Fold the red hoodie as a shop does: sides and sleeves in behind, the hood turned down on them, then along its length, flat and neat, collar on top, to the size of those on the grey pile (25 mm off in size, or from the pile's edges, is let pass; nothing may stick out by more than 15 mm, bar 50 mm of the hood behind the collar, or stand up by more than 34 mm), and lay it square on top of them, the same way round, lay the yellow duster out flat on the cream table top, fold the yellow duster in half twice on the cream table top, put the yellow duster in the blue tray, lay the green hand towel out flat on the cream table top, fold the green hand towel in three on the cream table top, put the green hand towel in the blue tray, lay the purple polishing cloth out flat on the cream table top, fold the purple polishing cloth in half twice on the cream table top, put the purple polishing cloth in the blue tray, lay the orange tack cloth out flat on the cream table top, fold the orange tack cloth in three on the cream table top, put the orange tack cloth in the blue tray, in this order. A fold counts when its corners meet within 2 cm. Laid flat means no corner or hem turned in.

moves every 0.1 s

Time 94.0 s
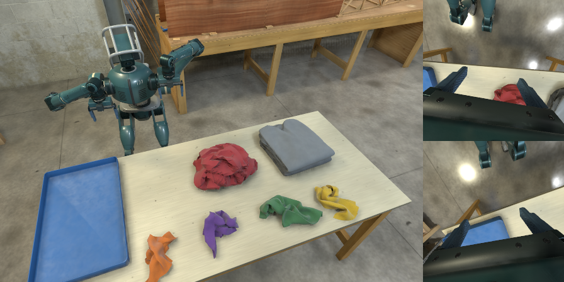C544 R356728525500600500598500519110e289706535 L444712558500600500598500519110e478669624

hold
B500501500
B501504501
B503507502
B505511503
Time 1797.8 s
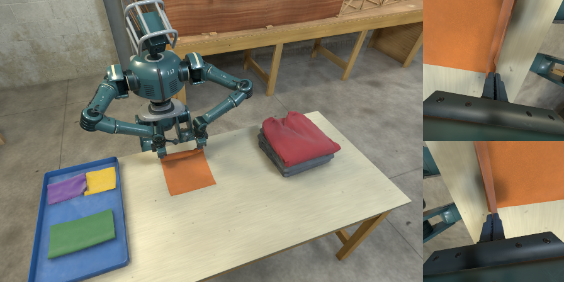C544 R433767489493598519532520407002e370680466 L484767506494598518467481593003e545686537

R506505484502500501500e506502499 L507505485503500500500
R505505484502500501500 L507505485503500501500
R505506484502500501500 L508505485503500501500
R504508485502500501500 L508507486503500500500
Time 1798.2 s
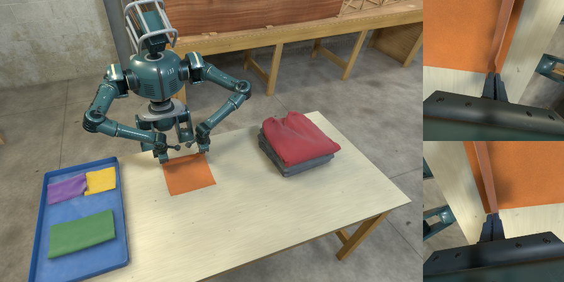C544 R435769482492597523532524408002e373682466 L487769499492597522467476592003e543686534

R504509487502500501500 L507509487502500500500
R503510488502500501500 L506511489502500500500
R503510487502500501500 L506511489502500500500
R503511486502500501500 L506510489502500500500
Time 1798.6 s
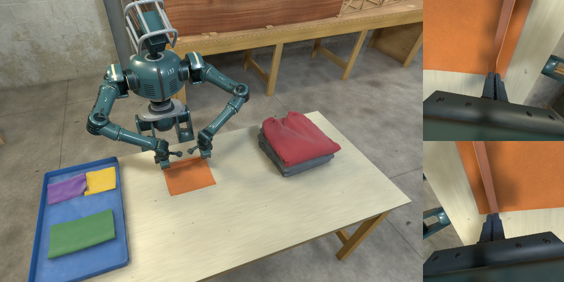C544 R438773477491596527531528409002e376686466 L489773494491596526468473591003e540689531

R504510487501500501500 L506509489502500500500
R503510489501500501500 L505510490
R502510492 L504510492
R502510493500500501500 L504510492500500500500
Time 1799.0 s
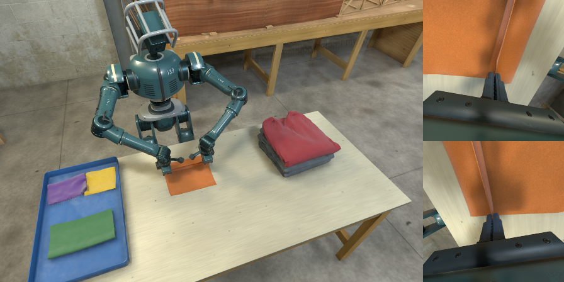C544 R439777472491595529531530410002e379690467 L491776490490596528468471590003e538692529

R502510492 L504510493501500500500
R502510491500500501500 L504510493
R501509492 L504509494
R500506496 L503505497
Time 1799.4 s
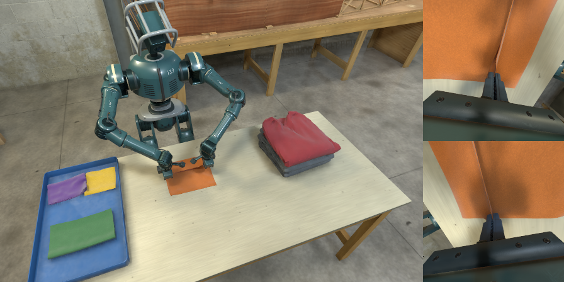C544 R441781469490595530531531410002e382693468 L492781486490595528468470590003e535695527

R500502498 L502502499
hold
hold
R499500501 L502502500
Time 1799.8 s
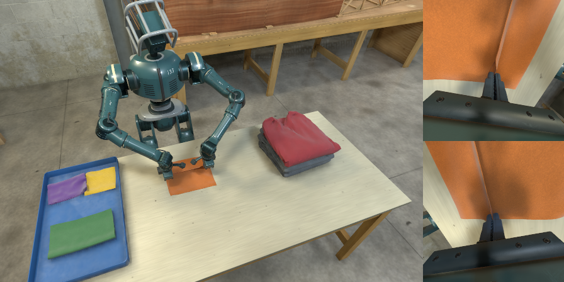C544 R441782468490595529531531410002e382693468 L493781486490595528468470590003e535695527

R500500502 L503502499501500499500
R500500502 L503502498
R500500502500499500500 L503501498
R500500501 L503501498
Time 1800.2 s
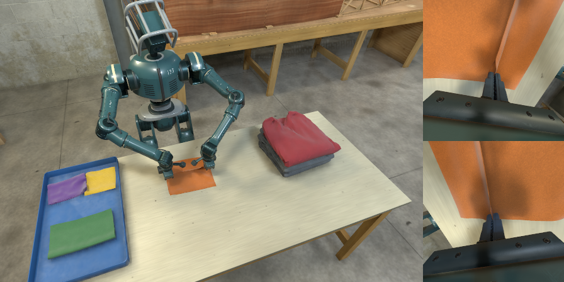C544 R441782469490595529531531410002e382693468 L493781485490595529468469590003e534696526

R501500502 L503501498
R501500502 L503502498500501499500
R500499502 L504501498
hold
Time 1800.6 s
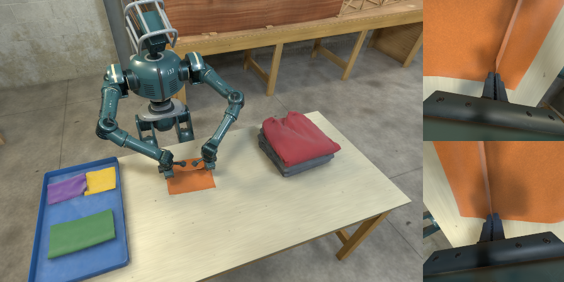C544 R442781470490595529531531410002e383693468 L494782484491595529469469590003e534696526

hold
hold
R499498499 L501497501
R499496499500500501500 L500494503
R499495499 L499492504500499500500
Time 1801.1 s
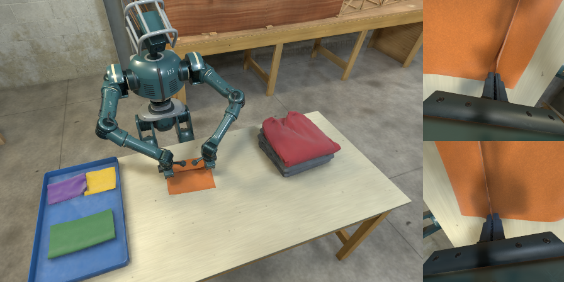C544 R442780470490595530531531410002e382693468 L494780484490595529469469590003e534695526

R499495500 L499492504
L499495504
L499499504
R498501500 L499501504
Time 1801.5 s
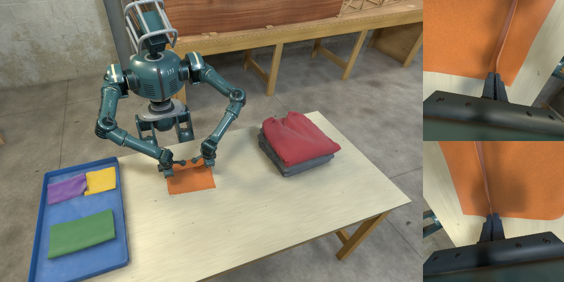C544 R441779470490595529531531410002e382692467 L493778486490595529468469590003e536694527

L499502504
R499501501 L499502505
R499501501 L499502504
R499503500 L499504503
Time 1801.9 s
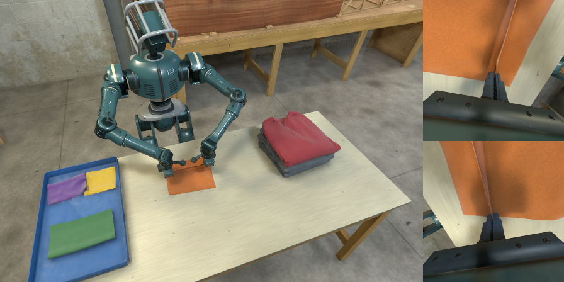C544 R441780470490595529531531410002e382692467 L493779487490595529468469590003e536694528

R499504500 L500506502
R500505500 L500507501
R500504500 L500507500
hold
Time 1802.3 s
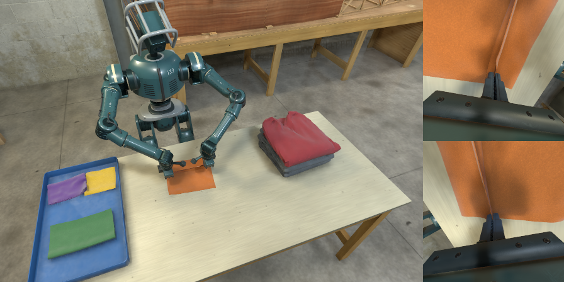C544 R441781470489595530531531410002e382693468 L493782488490595529468469590003e536695528

hold
R500501500
hold
R499500500 L501499501
R498495504501500501500 L501495502502501500500
